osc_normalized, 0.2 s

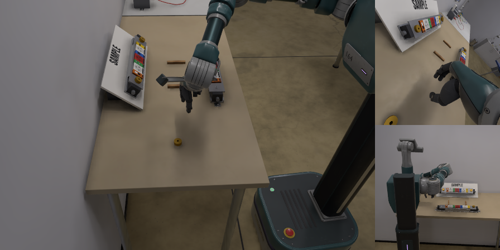R 551 -119 78, 0 0 -100, 2 -100 0, 40, tips 15 19 124, 24 74 125, 6 74 126, -10 41 66, -21 39 60. Base. Camera 670 647 744, -11 -70 -70, -99 14 2

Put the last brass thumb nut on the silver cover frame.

[0.087, 0.221, 0.002, 0.010, -0.005, 0.480, 0.15, 0.000, 0.000, 0.000, 0.000, 0.000, 0.000, 0.000, 0.000, 0.000, 0.000, 0.000, 0.000, 0.000, 0.000, 0.000, 0.000, 0.000, 0.000]
